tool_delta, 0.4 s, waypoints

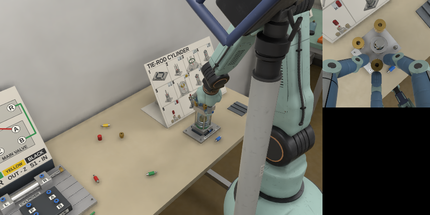R 175 750 991, 0 88 48, 90 20 -38, 27, tips 0 -21 146, 18 11 147, -18 11 146. Base. Camera 916, 0 61 79, 100 0 0

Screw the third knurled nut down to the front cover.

R500500503500500456490t500506500i495497500m503498500 B500500500
